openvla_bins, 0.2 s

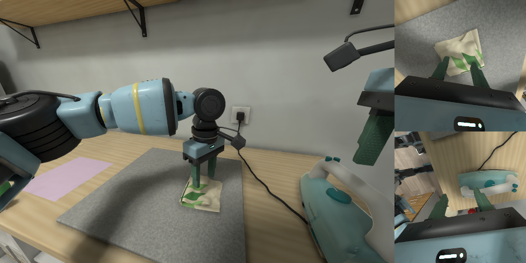R 243 50 165, 0 94 35, 28 -33 90, 61. L 19 131 376, -1 94 35, -72 24 -65, 51. Camera 320, 0 -94 -34

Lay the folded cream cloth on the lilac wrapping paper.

128 128 128 128 128 128 141 114 125 130 128 185 150 95
